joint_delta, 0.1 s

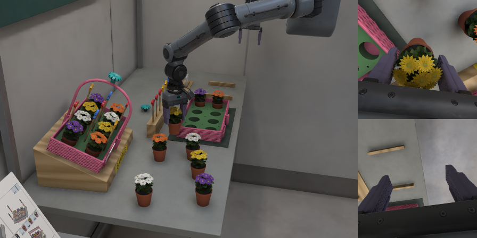R joints 89 104 -101 133 -81 -8 28, 240 -460 282, 0 0 -100, -100 -1 0, 93. L joints 83 40 -119 84 -56 -2 90, 493 296 126, 0 0 -100, 71 71 0, 68. Torso joints 630. Base. Camera 190 1732 834, 18 -88 -43, -98 -21 3

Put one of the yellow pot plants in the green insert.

L506485517531476486541494 B500500500
